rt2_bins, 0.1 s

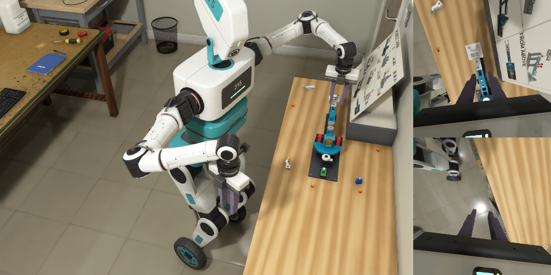R 399 -420 1064, 0 0 -100, 98 -17 0, 35. L 424 364 1010, -1 6 -100, 96 28 0, 35. Base. Camera 882 -1102 2110, -47 58 -67, 79 61 -4

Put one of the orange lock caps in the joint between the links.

0 128 128 128 128 128 128 185 142 114 125 138 130 112 185 128 128 128
